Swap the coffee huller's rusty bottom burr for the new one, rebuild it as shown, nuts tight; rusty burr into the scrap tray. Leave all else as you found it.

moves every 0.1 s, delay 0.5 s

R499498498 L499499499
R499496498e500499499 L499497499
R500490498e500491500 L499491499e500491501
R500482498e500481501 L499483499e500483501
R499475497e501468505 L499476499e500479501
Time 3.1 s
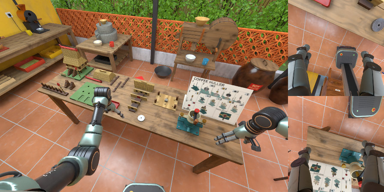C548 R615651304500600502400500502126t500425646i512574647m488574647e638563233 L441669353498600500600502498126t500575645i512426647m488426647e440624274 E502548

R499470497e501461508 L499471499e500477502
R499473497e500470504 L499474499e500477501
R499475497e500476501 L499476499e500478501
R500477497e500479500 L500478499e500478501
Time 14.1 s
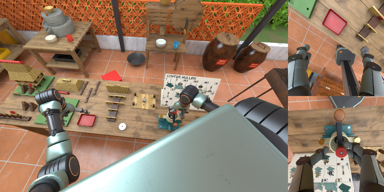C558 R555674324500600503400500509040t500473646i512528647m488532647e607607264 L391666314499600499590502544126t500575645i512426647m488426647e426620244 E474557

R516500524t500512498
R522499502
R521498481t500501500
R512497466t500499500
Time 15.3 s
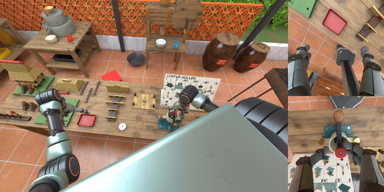C558 R554674324500600503400500509040t500473645i512527647m488532647e607608264 L391666314499600499590502544126t500575645i512426647m488426647e426620244 E474557

R519499524t500511499
R523499502t500505499
R520497482t500501500
R511496466
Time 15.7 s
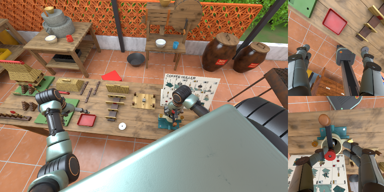C558 R548675328501600501400501509040t500468646i512526647m488525647e594618264 L390666315499600499590502544126t500575645i512426647m488426647e426620245 E474557

R500497458i500496499
R491498463i500488498
R485499472i500492498
R488498486i500498499m500492498
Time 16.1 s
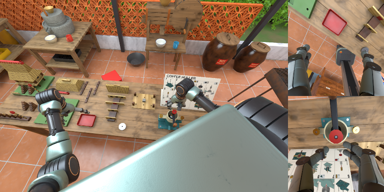C558 R554675336500600502400500509035t500474645i512526647m488526647e600612271 L390666314499600499590502544126t500575645i512426647m488426647e426620243 E474557

Rm500497499
R499500501i500501501m500499500
hold
hold
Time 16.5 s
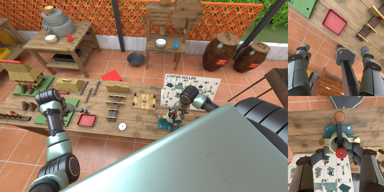C558 R555674324500600503400500509040t500473645i512528647m488532648e608607264 L391666314499600499590502544126t500575645i512426647m488426647e426620244 E474557

hold
R491498507
R484498519
R489499530
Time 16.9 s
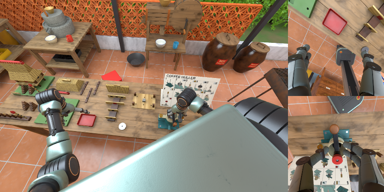C558 R551674321500600503400500509035t500473645i512525646m488525646e603611261 L390666314499600499590502544126t500575645i512426647m488426647e426620245 E474557

R500499535
R511499536
R518501524t500509499
R522500503
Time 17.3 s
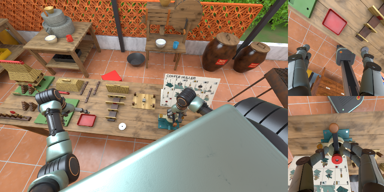C558 R550674322500600503400500509036t500473645i512526647m488526647e600613261 L390665314498600499590502544126t500575645i512426647m488426647e426620245 E474557

R519498482t500501500
R510498466
R499500458i500496499
R490500464i500488498
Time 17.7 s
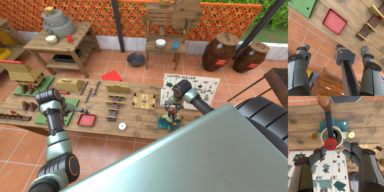C558 R550674336500600503400500509039t500470646i512526647m488526647e595617271 L390666315499600499590502544126t500575645i512426647m488426647e426620245 E474557

R483500474i500492498
R479499496i500498500m500492499
R481499517i500501500m500498500
R489500531
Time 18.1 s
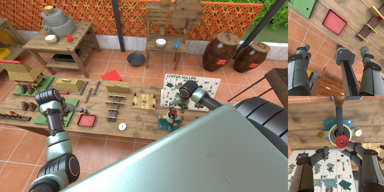C558 R556674331500600503400499509040t500473646i512536648m488526647e607607269 L390666314499600499590502544126t500575645i512426647m488426647e426620243 E474557

R500501537m500501500
R510499536
R518500523t500510498
R522499501t500504499
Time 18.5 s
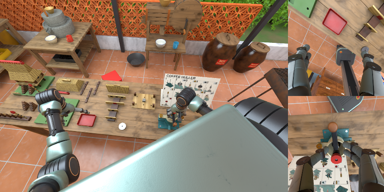C558 R550674323500600503400500509035t500473646i512524646m488526647e600614262 L390665314498600499590502544126t500575645i512426647m488426647e426620245 E474557

R521498481t500501500
R512498466t500499500
R502499460
R491500465i500488498
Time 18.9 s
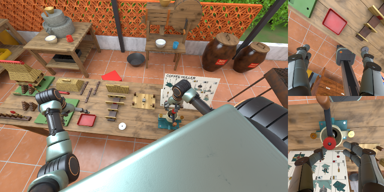C558 R549675337500600502400500509039t500470646i512526647m488526647e594617271 L390666315499600499590502544126t500575645i512426647m488426647e426620245 E474557

R483500476i500491499m500491499
R477499497i500497499m500491498
R478499516i500500501m500497499
R488499530i500501500
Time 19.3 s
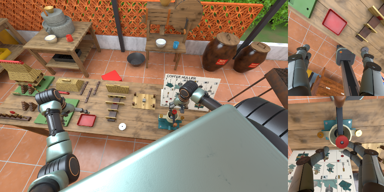C558 R556675331500600503400499509041t500474645i512536648m488526647e607607269 L390666314499600499590502544126t500575645i512426647m488426647e426620244 E474557

R499499535m500501500
R509498535t500507499
R517499522t500511499
R522498501t500504499
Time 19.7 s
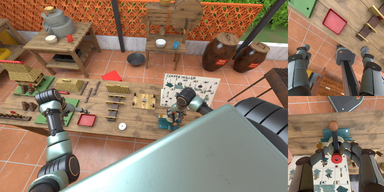C558 R550675323500600503400500509036t500473645i512525646m488526647e600614262 L390665314498600499590502544126t500575645i512426647m488426647e426620245 E474557

R521497481t500501500
R512498466t500499500
R501499460i500498500
R491500465i500489498
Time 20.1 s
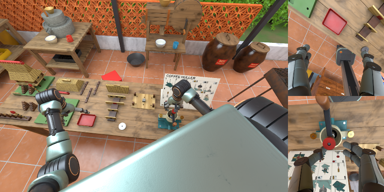C558 R549675336500600503400500509039t500470646i512525646m488526646e593617271 L390666314499600499590502544126t500575645i512426647m488426647e426620245 E474557

R483500475i500494499m500491499 L500499499
R479499496i500498500m500493500
R480498515m500498500
R489499530i500501500
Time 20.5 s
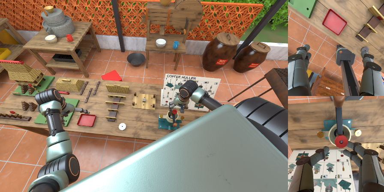C558 R556674331500600503400499509040t500474645i512536648m488526646e607607269 L390666314499600499590502544126t500575645i512426647m488426647e426620244 E474557

R501499536
R510499536
R515501524t500510499
R512500512
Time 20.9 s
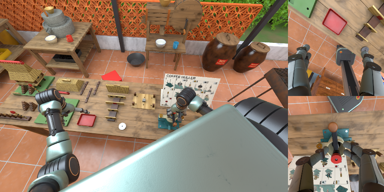C558 R550674323500600503400500509036t500473645i512525646m488526646e600613262 L390665314498600499590502544126t500575645i512426647m488426647e426620245 E474557

R505498500t500501500
R500497485
R498497476
R498499478
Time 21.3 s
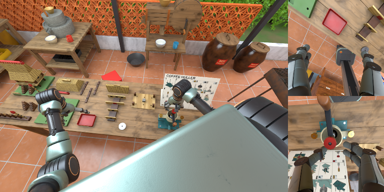C558 R549674336500600503400500509039t500470646i512526646m488526646e594617271 L390666315499600499590502544126t500575645i512426647m488426647e426620245 E474557

R497500484
R498500492
hold
hold
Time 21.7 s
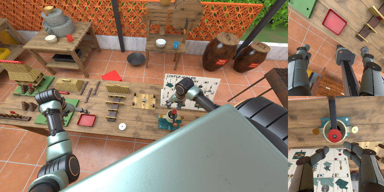C558 R552674337500600503400500509035t500474645i512526646m488526646e599614271 L390666314499600499590502544126t500575645i512426647m488426647e426620244 E474557

R500499498t500504500i500496500m500496500
Rt500511500i500489500m500489500
Rt500504499i500497500m500497500
Rt500509497i500495498m500495498
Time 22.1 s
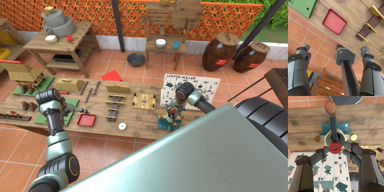C558 R551674330500600503400500509036t500473645i512526646m488526646e600613267 L390666314499600499590502544126t500575645i512426647m488426647e426620245 E474557

Rt500513494i500494497m500493497
Rt500514494i500492497m500492496
Rt500515495i500491498m500490497
hold
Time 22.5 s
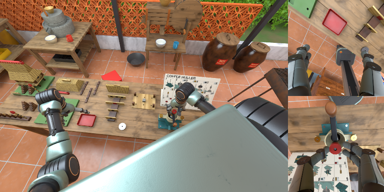C558 R551674330500600503400500509030t500476646i512523646m488522647e600613267 L390666314499600499590502544126t500575645i512426647m488426647e426620244 E474557

hold
R499493499
R499488499
R499486499i500491497
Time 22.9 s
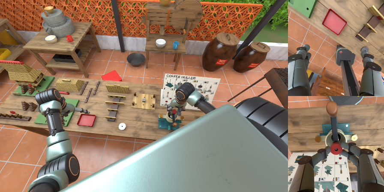C558 R552674330501600503400500509023t500479644i512519645m488519645e600613267 L390666314498600499590502544126t500575645i512426647m488426647e426620244 E474557

R499487499
R500491499
R500495499
hold
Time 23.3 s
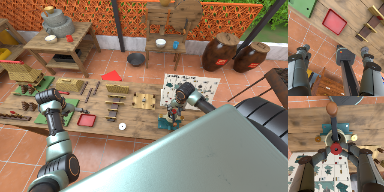C558 R552673330500600503400500509022t500480645i512518646m488518645e601613268 L390666314499600499590502544126t500575645i512426647m488426647e426620244 E474557

hold
hold
R492497489500503500500
R482496478500506500500
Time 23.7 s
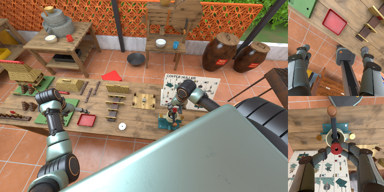C558 R552669330500600503400500509022t500480645i512519646m488519646e604610270 L390666314499600499590502544126t500575645i512426647m488426647e426620244 E474557

R474497470500507500500
R468500466500508500500
R466507466500509499500
R467515468500510499500
R476526475500509500500
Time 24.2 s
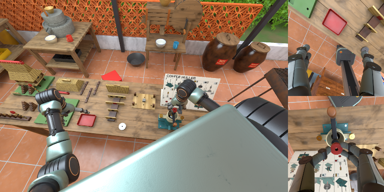C558 R550668328500600503401500510022t500480645i512519646m488519646e603611269 L390666314499600499590502544126t500575645i512426647m488426647e426620244 E474557

R487541483500508500500
R497550491500506500500
R501555496
R501554499
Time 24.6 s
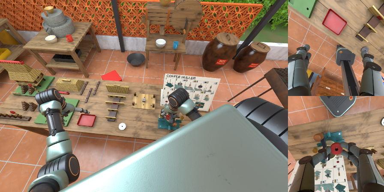C558 R538669315501600503403500522022t500480645i512519646m488519646e581624250 L390666314498600499590502544126t500575645i512426647m488426647e426620244 E474557

R500553499
R498551498
R498547498
R499538499
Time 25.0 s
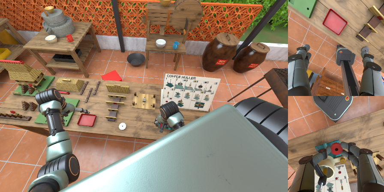C558 R531686308502600502406501534021t500480645i512519646m488519646e565626236 L391666314499600499590502544126t500575645i512426647m488426647e427620245 E474557

R499528500
R500520500
R500513500
R501508500
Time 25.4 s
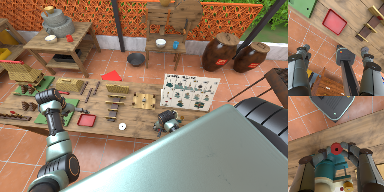C558 R531709307501600502406501534021t500480645i512519646m488519646e562627239 L390666314499600499590502544126t500575645i512426647m488426647e426620245 E474557

R501505500
R501502500t500507498i500495498m500495499
Rt500501500i500500501m500500501
Rt500499500i500502500m500502500
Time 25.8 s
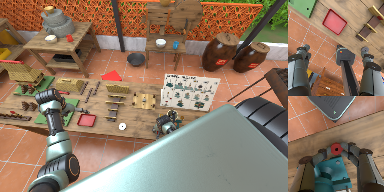C558 R530723307501600502406500534021t500480645i512519646m488519646e559628243 L390666314499600499590502544126t500575645i512426647m488426647e426620244 E474557

Rt500497500i500503500m500503500
Rt500496500i500504500m500504500
Rt500492500i500509500m500509500
Rt500492500i500509500
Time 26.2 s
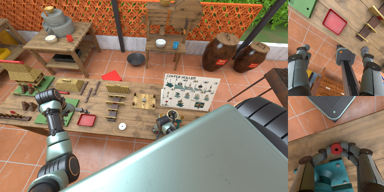C558 R530726308501600502406500534022t500480645i512519646m488519646e559629245 L390666314499600499590502544126t500575645i512426647m488426647e426620245 E474557

Rt500492500m500507500
Rt500496500i500503500
Rt500499501i500501501
hold
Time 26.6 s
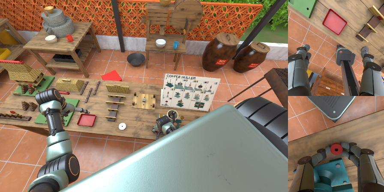C558 R530726308501600502406500534028t500477645i512521646m488522646e559629245 L390666314499600499590502544126t500575645i512426647m488426647e426620245 E474557

Rt500501500
hold
hold
hold
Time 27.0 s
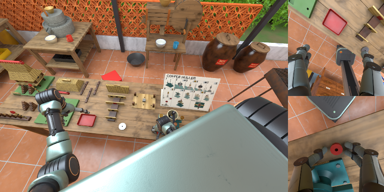C558 R530726308501600502406500534045t500468646i512530646m488530646e559629245 L390666314499600499590502544126t500575645i512426647m488426647e426620245 E474557

hold
R501501500
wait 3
R501487499
R501473499
R500460499
R500453499
R500446500
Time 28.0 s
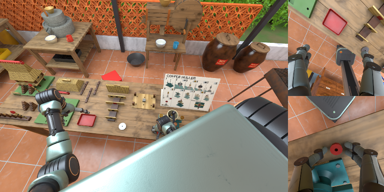C558 R530726308501600502406500534044t500469645i512529646m488530646e559629245 L390666314499600499590502544126t500575645i512426647m488426647e426620245 E474557

R500446501
R501444501
R503444501500499500500t500502500i500498500m500498501
R505446502500496500500t500505499i500495499m500497500
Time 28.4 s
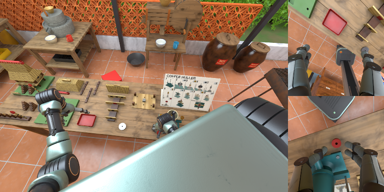C558 R530713307501600503406500534044t500469645i512530647m488530646e561628241 L390666314499600499590502544126t500575645i512426647m488426647e426620244 E474557

R508450505500493500500t500502500i500498500m500498500
R516457515500491500500t500506499i500495499m500495499
R524466526499491499500t500499500i500501500m500500501
R531480533499492499500
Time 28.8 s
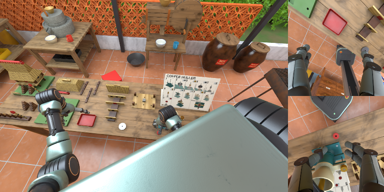C558 R531690308501600503406500534044t500469645i512530647m488530646e564626236 L390666314499600499590502544126t500575645i512426647m488426647e426620245 E474557

R534493535500492500500t500497501m500502501
R530503530500493501500
R524509524500494501500
R516511515500496500500
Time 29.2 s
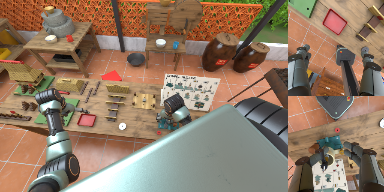C558 R536670313501600504403500524036t500474645i512526646m488527646e574625243 L391666315499600499590501544126t500575645i512426647m488426647e427620245 E474557

R509510508500497500500
R503507502501498500500
R502505500
hold
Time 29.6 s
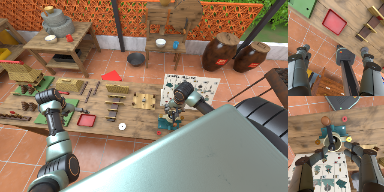C558 R548668327501600503401500513040t500471645i512528646m488528647e598615265 L390666314498600499590502544126t500575645i512426647m488426647e425620244 E474557

hold
hold
hold
hold
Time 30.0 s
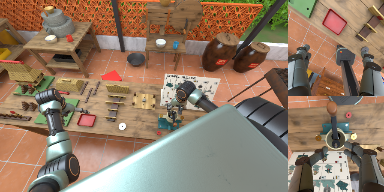C558 R552673331500600503400500509040t500471646i512528646m488528647e602612269 L390666314499600499590502544126t500575645i512426647m488426647e426620244 E474557

R499499498
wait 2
R499507497500498500500
R498514496500496500500
R498514496
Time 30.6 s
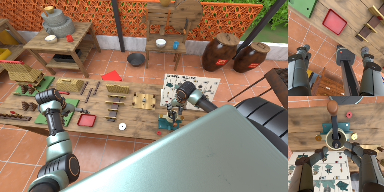C558 R552673331500600503400500509040t500471646i512528646m488528647e602612268 L390666314499600499590502544126t500575645i512426647m488426647e426620244 E474557

R499511497
R500507499
R500503499
hold
